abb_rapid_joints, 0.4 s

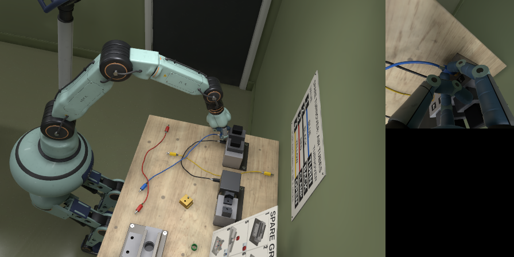R joints -11 22 85 -7 45 14, 587 99 53, 31 0 -95, 95 1 31, 17, tips 0 27 101, 11 -3 142, -10 -5 142. Torso joints 177. Camera 453 -812 1137, 1 65 -76, 99 10 10
MoveAbsJ [-10.9,21.8,85.2,-7.2,44.5,13.9], vmax, fine, tool0;
g_MoveTo 17.3;
Set_thumb [0.0,27.4,100.6];
Set_index [11.0,-2.8,141.8];
Set_middle [-10.2,-4.7,141.5];
Set_torso [177.0];

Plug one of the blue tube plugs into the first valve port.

MoveAbsJ [-11.0,21.1,86.5,-7.4,43.6,14.3], vmax, fine, tool0;
g_MoveTo 14.0;
Set_thumb [0.0,27.7,100.6];
Set_index [-8.6,0.1,132.8];
Set_middle [8.1,-1.6,133.4];
